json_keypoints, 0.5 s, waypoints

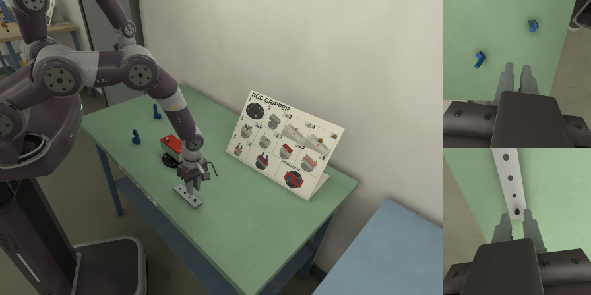R 485 -121 874, -2 0 -100, 87 49 -1, 21. L 310 342 1080, 0 -1 -100, -93 -36 0, 13. Base. Camera 401 -806 1602, 20 76 -62, 97 -23 3
{"right": {"points": [486.4, -120.7, 994.0, 466.7, -131.0, 874.4, 502.3, -110.7, 873.8]}, "left": {"points": [310.5, 343.3, 1199.9, 294.8, 336.1, 1080.0, 326.0, 348.0, 1079.8]}, "base": [0.0, 0.0, 0.000]}

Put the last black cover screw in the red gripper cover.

{"right": {"points": [485.1, -124.6, 953.4, 466.9, -135.0, 833.5, 502.3, -114.3, 833.4]}, "left": {"points": [310.1, 341.3, 1199.9, 294.2, 334.1, 1080.0, 325.4, 346.1, 1079.8]}}
